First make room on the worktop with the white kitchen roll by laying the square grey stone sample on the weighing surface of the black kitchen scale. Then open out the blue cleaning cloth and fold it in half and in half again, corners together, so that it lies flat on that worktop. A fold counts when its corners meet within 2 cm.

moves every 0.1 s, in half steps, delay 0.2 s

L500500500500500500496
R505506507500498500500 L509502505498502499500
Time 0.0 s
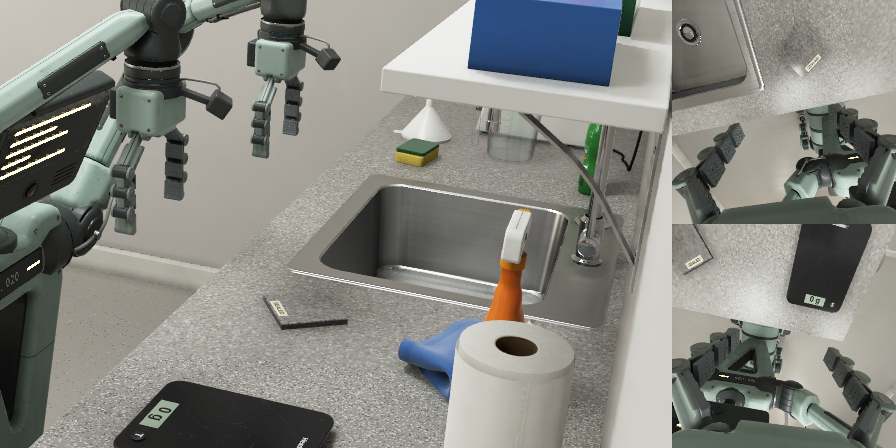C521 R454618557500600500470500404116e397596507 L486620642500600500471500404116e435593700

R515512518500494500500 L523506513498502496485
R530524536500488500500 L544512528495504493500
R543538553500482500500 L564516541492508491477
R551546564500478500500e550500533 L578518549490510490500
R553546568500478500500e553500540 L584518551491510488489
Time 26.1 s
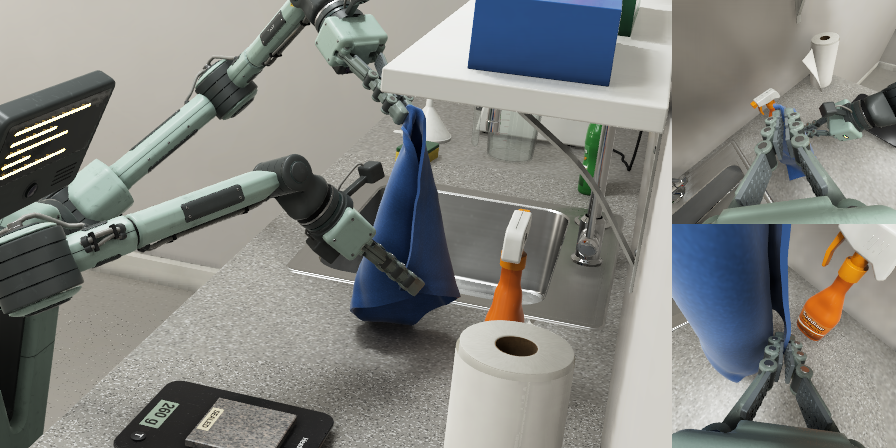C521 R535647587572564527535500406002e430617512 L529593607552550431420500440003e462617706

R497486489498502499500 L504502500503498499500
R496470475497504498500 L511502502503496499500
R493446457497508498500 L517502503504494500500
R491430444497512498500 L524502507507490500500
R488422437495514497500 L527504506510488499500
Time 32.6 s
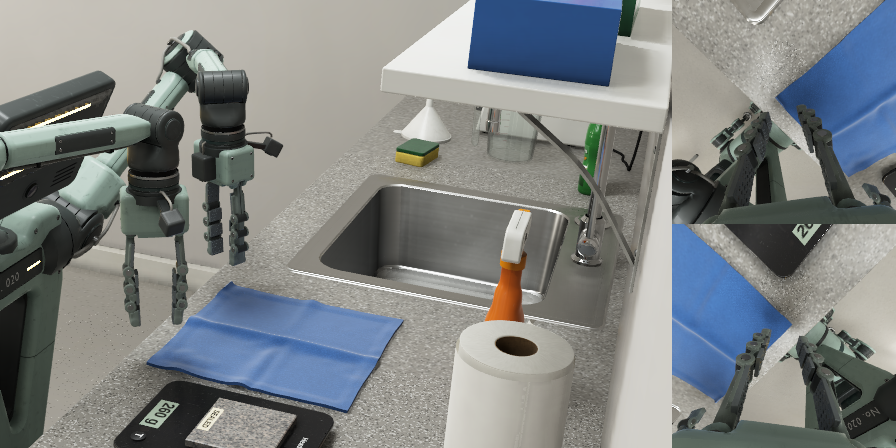C521 R453657574503600496401503485040e398595510 L470657630505600501573497432040e447607711

R495498497504546500500 L497498498497452505500
R498500496503530502500 L497498498498468503500
R498500499502516501500 L497498501499484502500
hold
L500500500
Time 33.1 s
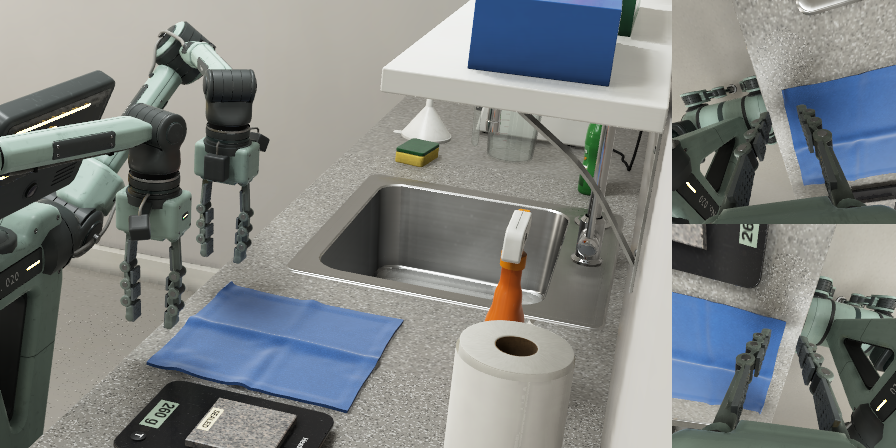C521 R452656573500600500404500528040e397596508 L469656629500600500595500470040e443604710

hold
R500502500500500500500 L502504501
R502516504 L503518502
R505534507500502500500 L507534504500502500500
R506548510 L510548506
R504554509500502500500 L509554505500504500500e517520510
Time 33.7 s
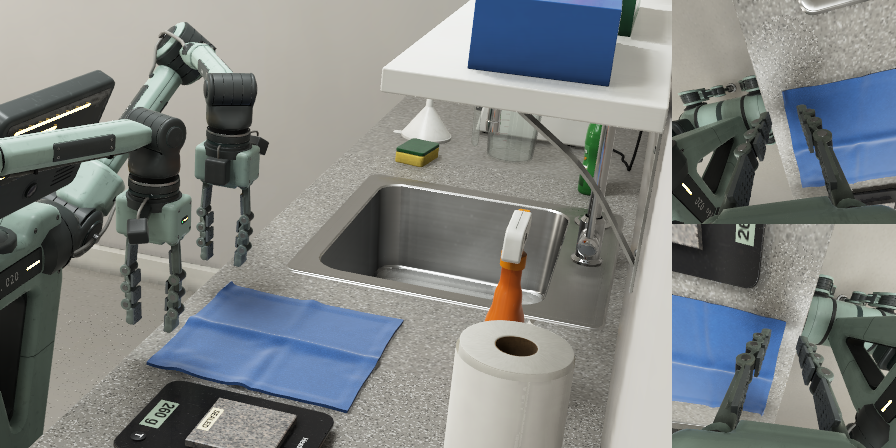C521 R453660574500600500405500530040e398596508 L470660630500600500595500470040e444605711

R501544505500502500500 L505544503e517518507
R501532503 L502530501
R500520500 L500518500
R500512500 L500512500
R500506500
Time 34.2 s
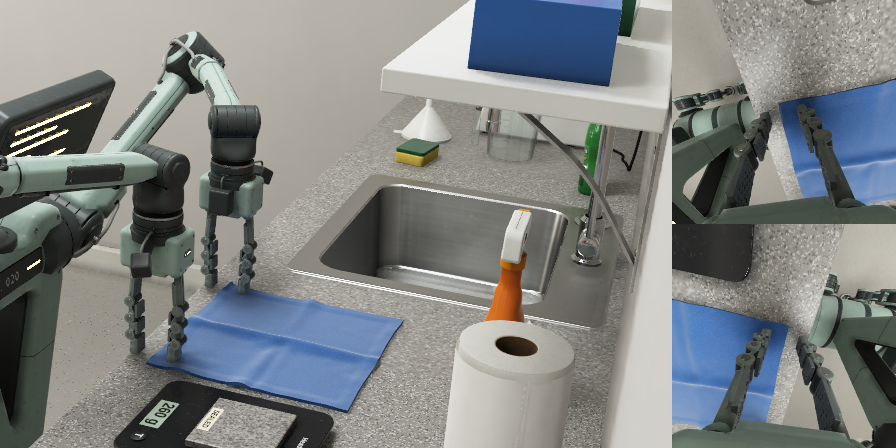C521 R453670575500600500405500531040e401597508 L471670631500600500595500468040e447608712

hold
L500506500
R500506500501500503460 L500506500502500501460
hold
hold
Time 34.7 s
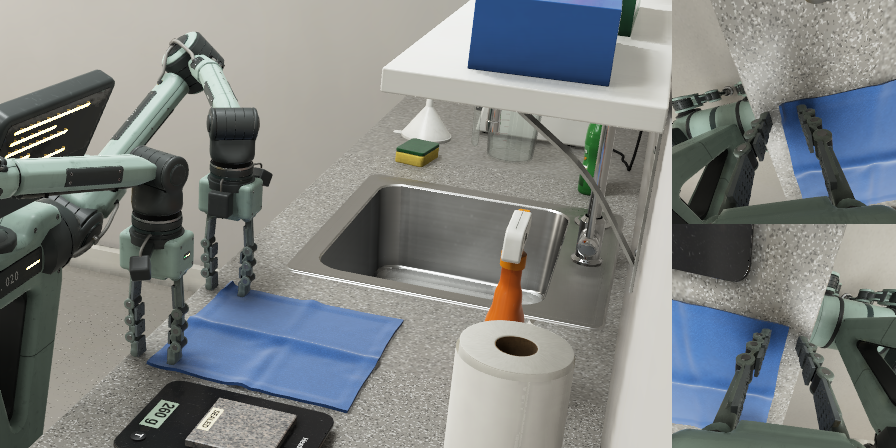C521 R453671575501600500405501531040e402597508 L472671631501600500595499469040e447608712

hold
hold
hold
hold
hold
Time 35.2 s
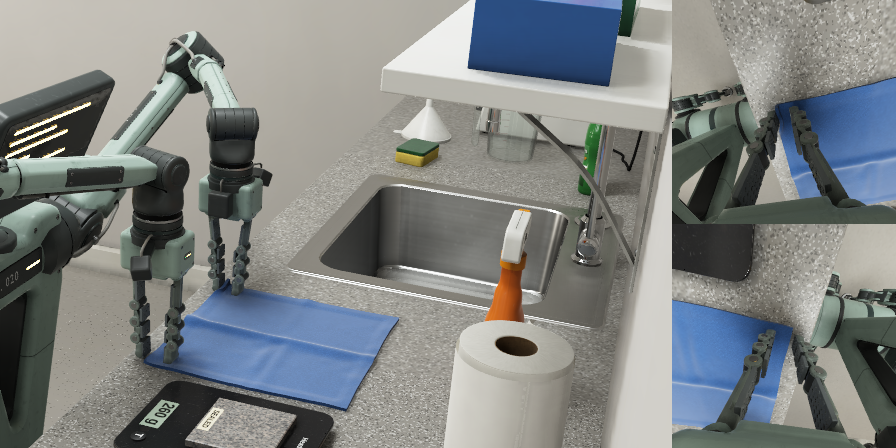C521 R453671575501600500405501531021e402597508 L472671630501600500595499469012e447608712

hold
hold
hold
hold
R503486499 L503488499
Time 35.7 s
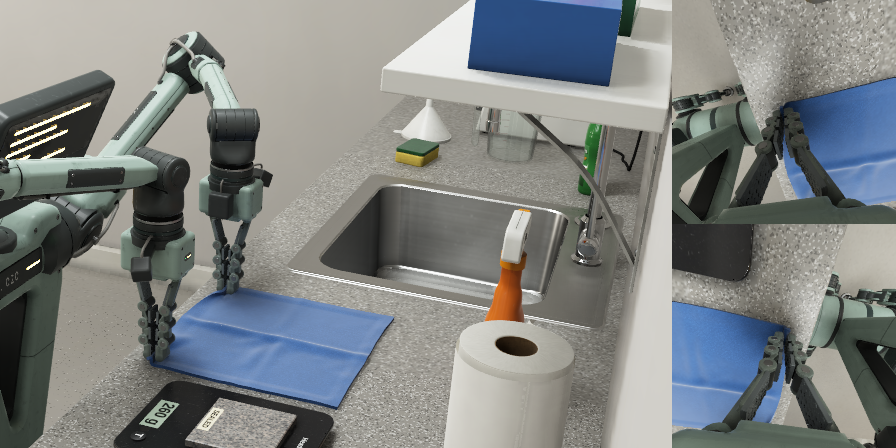C521 R453671575500600500405500531003e402598508 L472671631501600500595499469002e447608712

R509468496e493494505 L508468498498500499500
R520446493e492490509 L520444493
R532430488e500490512 L531428490498500499500
R549430482e513494514 L547430483498500499500
R561438478e522498517 L559440478497500498500
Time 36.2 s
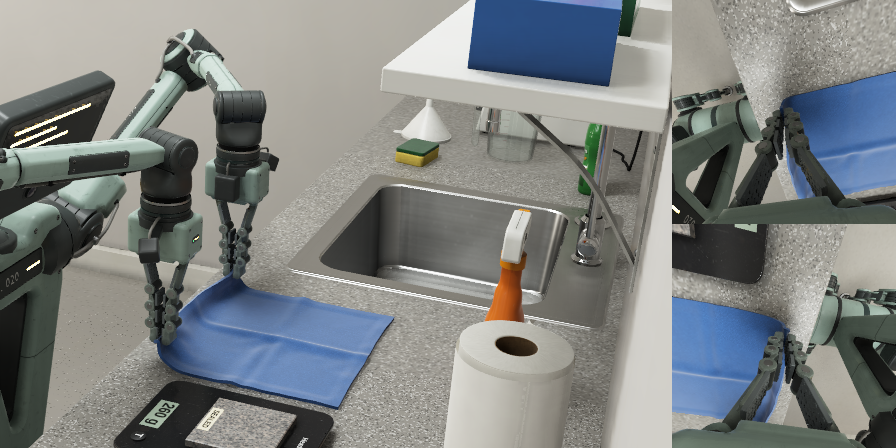C521 R458660574500600500405500531003e401596510 L476660629501600499595499469002e446605710

R572454475e533502519 L570454475
R580468473e541506521 L578468473498500496500
R587484469e546512520 L583484472
R588498468e549518519 L586498471498500496500
R588512468e552522518 L584510470496500495500
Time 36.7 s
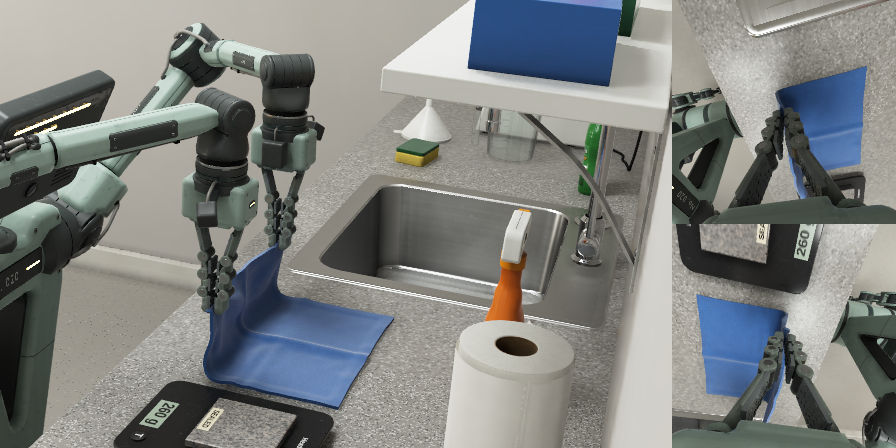C521 R475648568499600500405499531003e408596514 L493648624502600497595497468002e451602701

R585522468e552524518 L583522472e550526464
R582534469499500497500e551528516 L580534473496498495500e553534468
R578546473e548532514 L575546474e547536471
R562550476 L560550479496500495500e539536481
R547550483 L546552485e533534491
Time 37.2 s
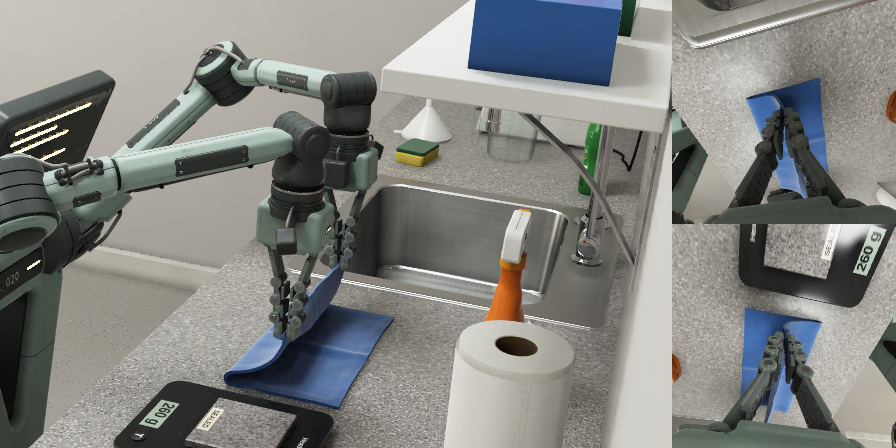C521 R498654560499600500405499531003e423603520 L515654616504600494595495469002e463606689

R532546488 L529548489498500496500e522526499
R520540493 L517542494498500496500e512518503
R512530495 L511530497
R506520497 L507518500
L503510499
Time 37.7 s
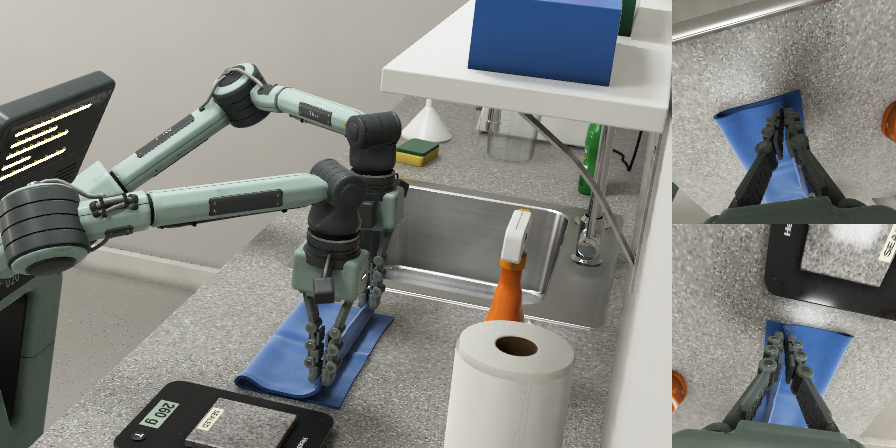C521 R508666556500600500405500531003e431610521 L525666613506599492595492469002e470614686

R500504500
hold
hold
hold
R500500500500500500518 L500500500500500500519
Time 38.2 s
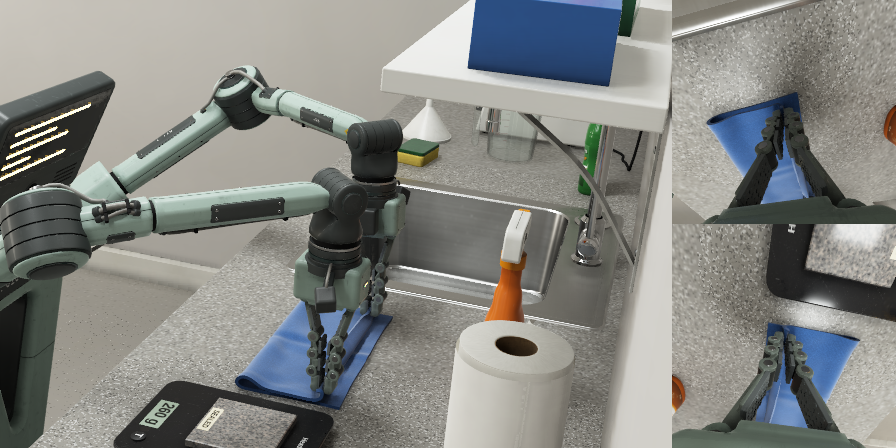C521 R509668556500600500405500531003e431611521 L525668613506599492595491469002e471615686

hold
L500500500
hold
hold
hold
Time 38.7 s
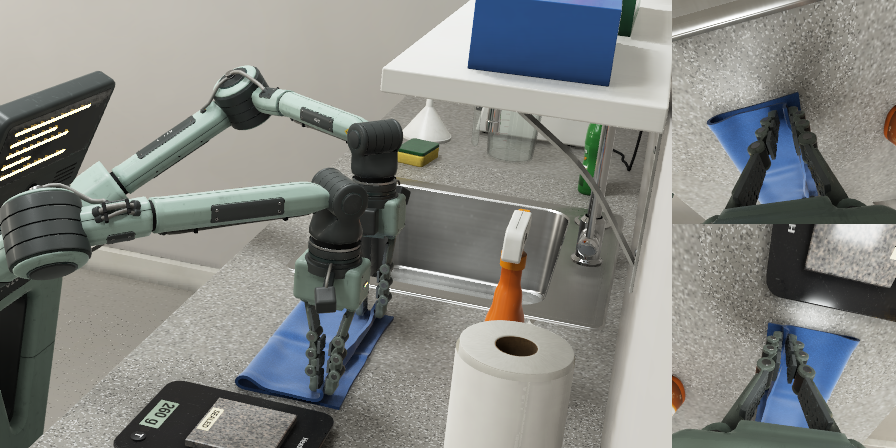C521 R509668556500600500405500531009e431611521 L525668613506599492595492469021e471615686

hold
hold
R500494500 L500492500
R500480500 L500480500
R500464504500498500500 L498464503
R500452512497492501500 L497448510500504500500e495492501
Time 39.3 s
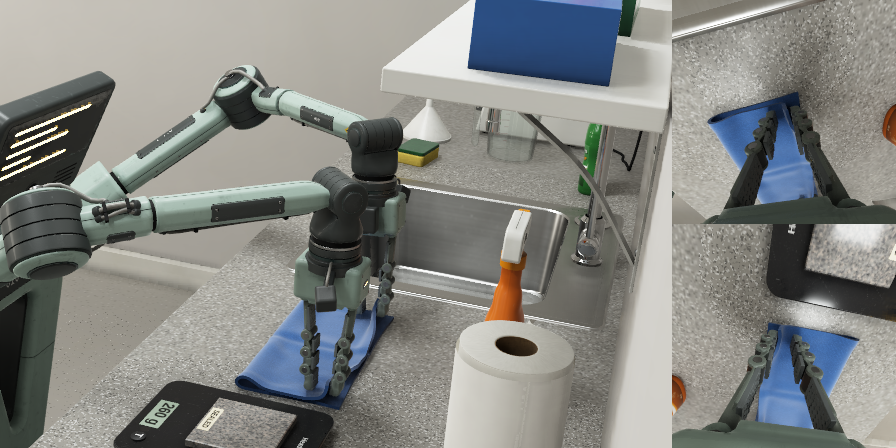C521 R509667556500600500405500531021e431611521 L525667613506599492595491469022e471614686

R504454530494480499503 L493446528500510500500e494496515
R505470556489462498500 L486454552502518501500e485498533
R504488576485448498504 L481464570504526500500e480502546
R507498587483440497500 L477470579504530500500e478506554
R508500590481436496506 L476470585505530503500e477510556
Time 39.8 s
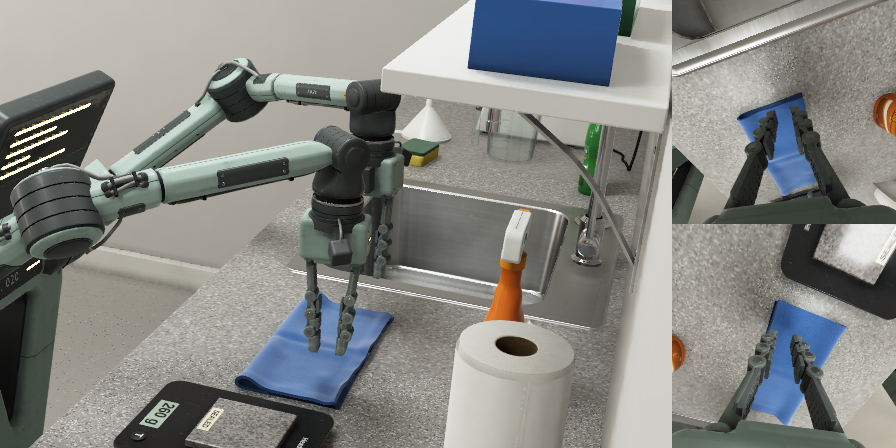C521 R510657565501600495401502510021e433608529 L523654621505600492591492459022e468613690

R509500593481434496500 L477472588505530503500
R509502593483434497500 L478472586506532501500
R509502593483434497500 L478472586506532501500
R509502593481436496504 L476470585505532503500e458490541
R509500593481436496500 L475470587505532503500e445476535
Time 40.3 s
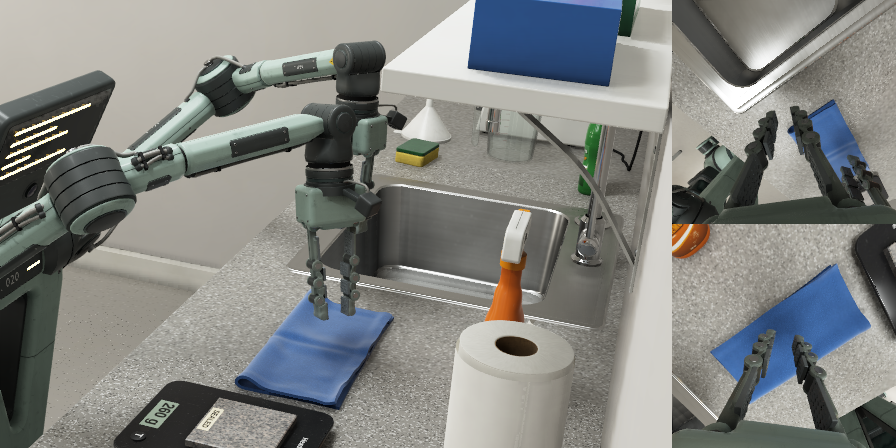C521 R511657590512597481413501450027e438607546 L516646645503600495575494434022e461615705

R509500593483436497500 L475470587506530501500e445476531
R508500590483436497500 L477472584506530501500e446478526
R506502577486446496500 L482476571506526501500e452478519
R505500556490460497500 L486482552504518500500e466482511
R504500533497476498503 L492490530503510502500e479488504
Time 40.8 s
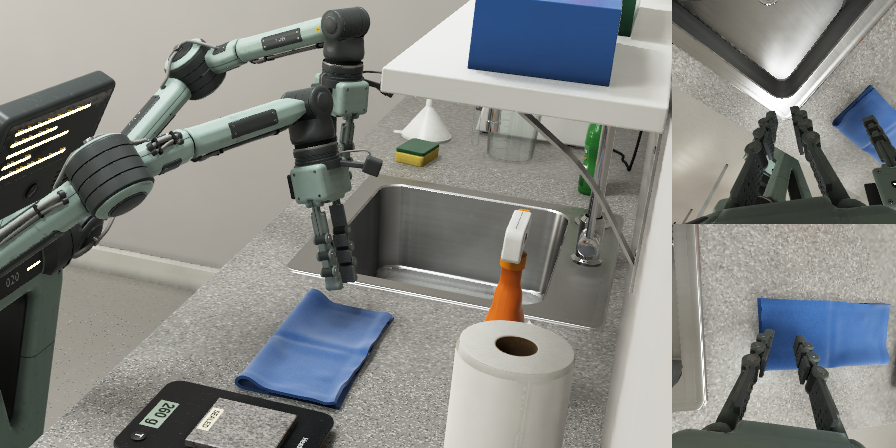C521 R513657617529593477461489409031e440609567 L509637670501600499551498414022e445610716

hold
R502500501500498500500
hold
R500500500
L500500500
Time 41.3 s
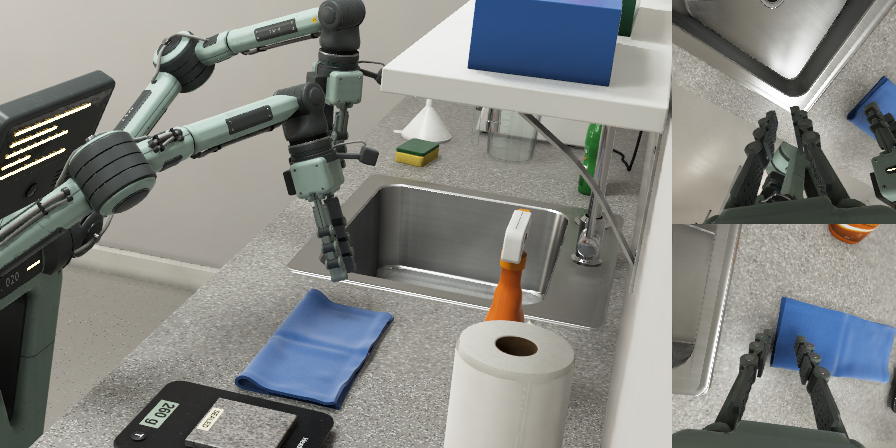C521 R514657621532592478471488405034e440610570 L508636673500600500547500412022e442609716

hold
hold
R500508500502502504500
R501518498504502509500
R504532498504502516500
R504540498507502520500
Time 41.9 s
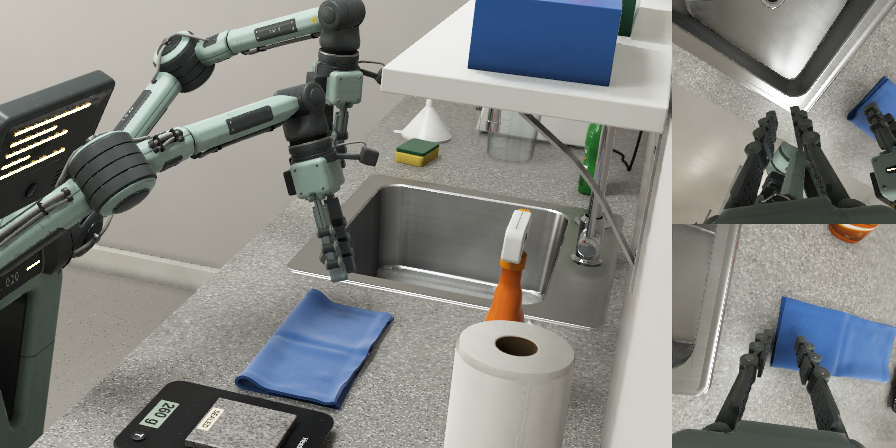C521 R514657621531593479470488405034e440610570 L507636673500600500547500412022e442609716

R502540497506502517500
R501532498503502511500
R500526500501502505500
R500522500
R500514500
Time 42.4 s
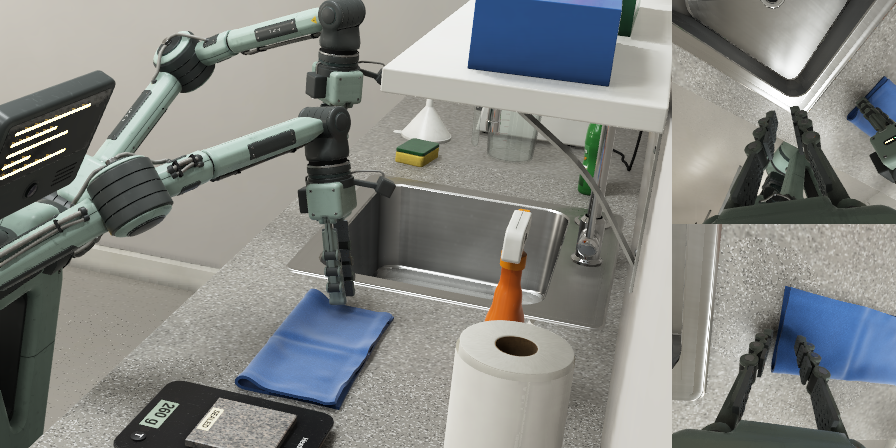C521 R514667621517597482470488405034e445618571 L508636673500600500547500412022e442609716

R498510499500500500465
R499506495
R498506492
R498506487e494492490
R497504485e495490488
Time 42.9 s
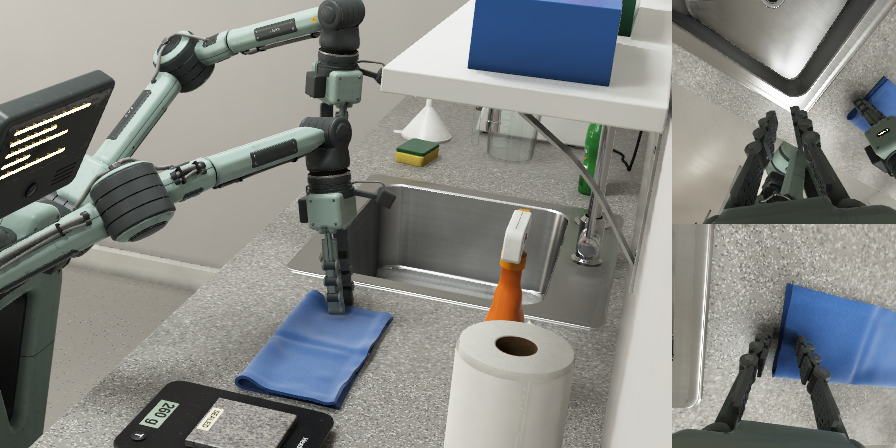C521 R514670621516597483470488405035e446619569 L507636673500600500547500412022e442609716

R497504489
R497504489
hold
hold
hold
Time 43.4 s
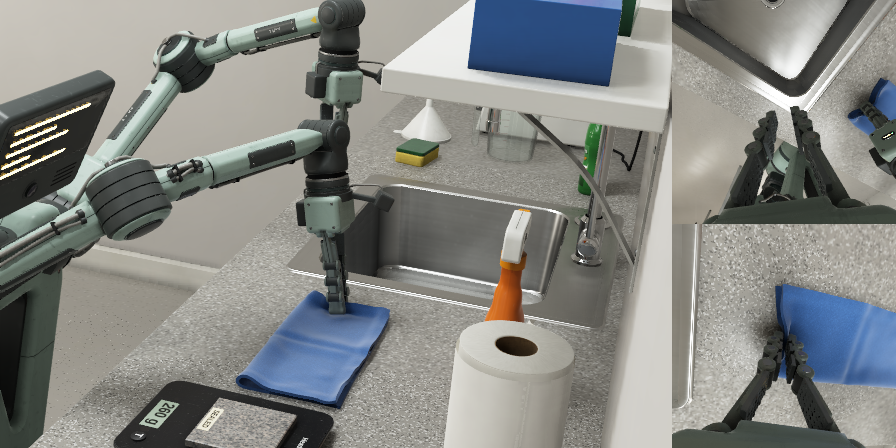C521 R513670617516597483470488405005e445617566 L507636673500600500547500412022e442609716

R499486495504498500500
R496466486513498498500
R492442474522498499500
R489426463527498497500
R484426447530498496500
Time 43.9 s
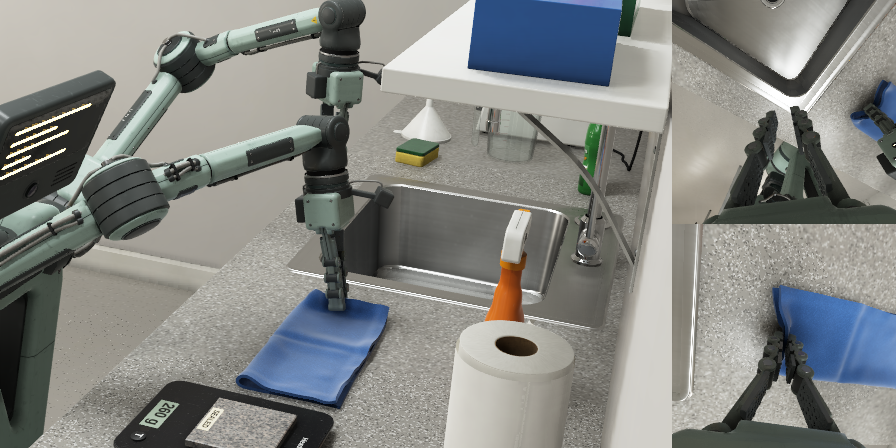C521 R513665615517598489471494405004e444614558 L508636673500600500547500412022e442609716

R478438434532498497500
R476454422531498499500
R473468415531496499500e458510377
R470484411531496499500e453520378
R470498409529498498500
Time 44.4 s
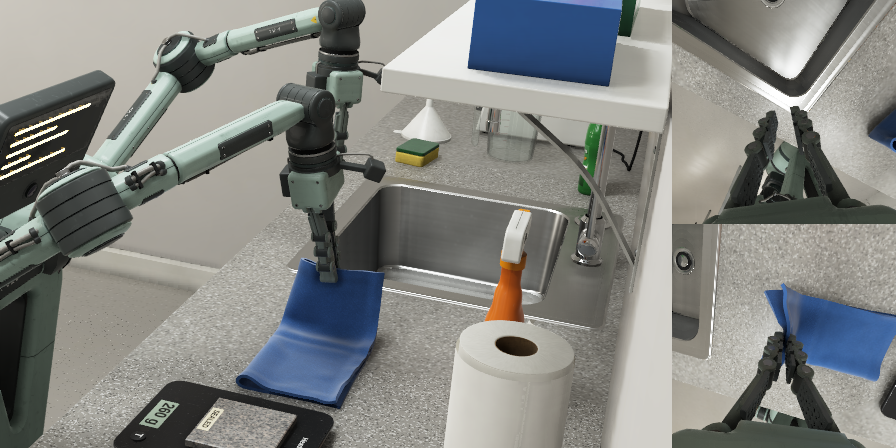C521 R508649598520597517473522406004e435611527 L508636673500600500547500412022e442609716

R471512410528498500500
R472522412528496500500
R475534416529496498500
R476544422529498498500e440570412
R479550437529498498500e444568429
